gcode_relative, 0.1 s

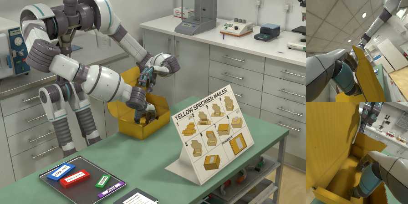R 617 -25 905, -18 1 -98, -13 99 3, 70, tips 22 13 154, 30 103 155, 6 104 155. L 542 73 1056, 18 -76 -62, -14 60 -79, 65, tips 22 -15 153, 30 -101 155, 6 -101 154. Base. Camera 1962 -1328 1905, -63 65 -42, 72 69 -2

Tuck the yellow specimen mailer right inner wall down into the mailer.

T1 G91 G1 X0.0 Y0.0 Z0.0 A0.0 B0.0 C0.0 S71.7
T2 G91 G1 X-1.7 Y13.5 Z-0.4 A0.0 B0.0 C0.0 S65.2
